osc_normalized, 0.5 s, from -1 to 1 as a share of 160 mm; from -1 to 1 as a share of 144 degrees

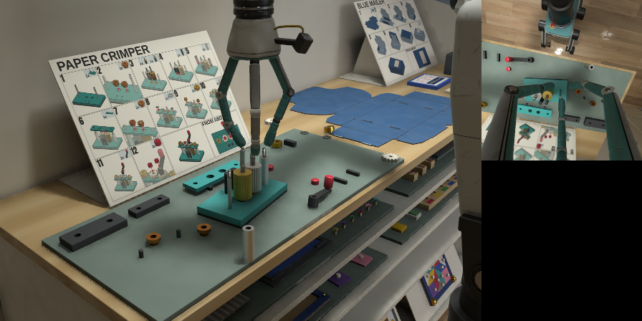R 380 102 167, 0 -1 -100, 29 96 -1, 36, tips 0 -24 199, 21 12 199, -21 12 199. Base. Camera -152 692 485, 63 -66 -40, -72 -69 -1

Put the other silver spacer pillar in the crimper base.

[-0.289, 0.390, -0.298, 0.002, -0.002, -0.085, 0.60, 0.000, 0.000, 0.000, 0.000, 0.000, 0.000, 0.000, 0.000, 0.000, 0.000, 0.000, 0.000]
